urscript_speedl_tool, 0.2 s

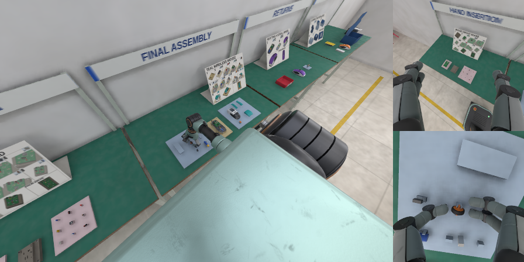R -39 801 436, -11 99 -8, -81 -4 58, 34, tips 0 -26 129, 12 25 131, -12 25 130. L -450 114 -134, -70 68 22, 41 14 90, 126, tips 0 75 145, 12 -74 147, -12 -74 147. Base. Head -42 56. Camera 814, 0 83 56, 100 0 0

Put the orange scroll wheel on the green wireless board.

speedl(in_tool([0.000, -0.001, 0.002, 0.00, 0.00, 0.00]), a=5) # right
rq_move(219) # right
set_thumb([0.000, 0.016, 0.000]) # right
set_index([0.000, -0.046, 0.000]) # right
set_middle([0.000, -0.046, 0.000]) # right
speedl(in_tool([0.000, 0.000, 0.000, 0.00, 0.00, 0.00]), a=5) # left
rq_move(0) # left
set_thumb([0.000, 0.000, 0.000]) # left
set_index([0.000, 0.000, 0.000]) # left
set_middle([0.000, 0.000, 0.000]) # left
set_base([0.000, 0.000, 0.00])
set_head([0.00, 0.00])
